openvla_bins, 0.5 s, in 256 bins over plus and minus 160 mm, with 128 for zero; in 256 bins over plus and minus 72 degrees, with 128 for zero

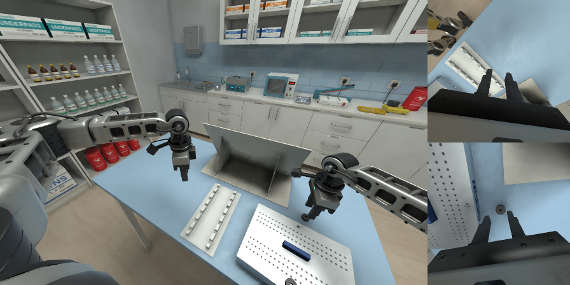R 340 236 500, -1 84 55, 36 -51 78, 37. L -104 115 518, 0 84 55, -14 -54 83, 29. Base. Camera 538, 0 -83 -55

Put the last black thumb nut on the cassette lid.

130 137 137 128 126 126 85 128 128 128 128 128 128 67 128 128 128
